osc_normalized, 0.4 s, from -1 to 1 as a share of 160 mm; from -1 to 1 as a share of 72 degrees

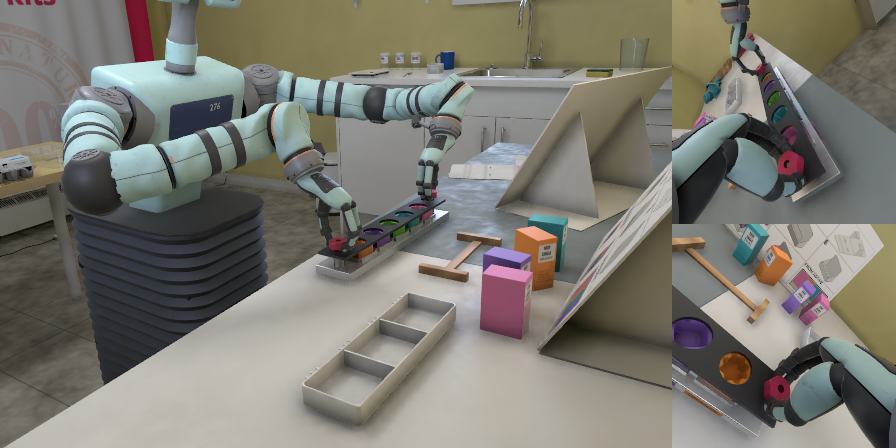R 607 -179 56, -1 1 -100, 99 -16 -1, 22, tips 12 23 104, 20 57 105, 5 58 105. L 628 134 56, 0 1 -100, -10 100 1, 22, tips 13 -24 104, 20 -59 105, 4 -58 105. Base. Camera 1070 -879 384, -52 78 -33, 84 54 -5

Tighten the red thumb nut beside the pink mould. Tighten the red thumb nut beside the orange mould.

[0.004, -0.003, 0.002, -0.007, -0.004, -0.444, 0.82, 0.000, 0.000, 0.000, 0.000, 0.000, 0.000, 0.000, 0.000, 0.000, 0.006, -0.005, -0.001, -0.005, 0.002, -0.448, 0.82, 0.000, 0.000, 0.000, 0.000, 0.000, 0.000, 0.000, 0.000, 0.000, 0.000, 0.000, 0.000]
